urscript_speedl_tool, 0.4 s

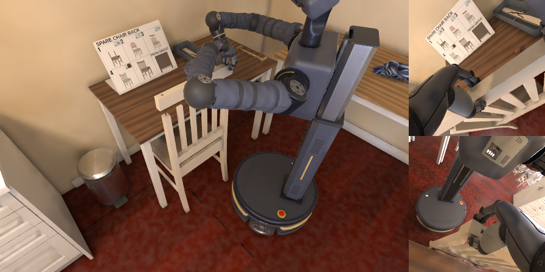R 104 668 1080, -2 100 2, 63 3 -78, 24, tips 15 26 124, 24 64 125, 7 65 125, -10 43 56, -22 42 51. L -47 663 952, -1 100 1, 63 2 -78, 24, tips 16 -27 124, 25 -66 125, 7 -65 125, -10 -43 56, -22 -42 51. Base. Camera 1641, -2 74 67, 100 2 0

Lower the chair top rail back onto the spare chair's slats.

speedl(in_tool([0.001, -0.001, 0.021, 0.00, 0.00, 0.00]), a=5) # right
rq_move(230) # right
set_thumb([0.000, 0.000, 0.000]) # right
set_index([0.000, 0.000, 0.000]) # right
set_middle([0.000, 0.000, 0.000]) # right
set_ring([0.000, 0.000, 0.000]) # right
set_little([0.000, 0.000, 0.000]) # right
speedl(in_tool([-0.003, 0.001, 0.024, 0.00, 0.00, 0.00]), a=5) # left
rq_move(231) # left
set_thumb([0.000, 0.000, 0.000]) # left
set_index([0.000, 0.000, 0.000]) # left
set_middle([0.000, 0.000, 0.000]) # left
set_ring([0.000, 0.000, 0.000]) # left
set_little([0.000, 0.000, 0.000]) # left
set_base([0.000, 0.000, 0.000])
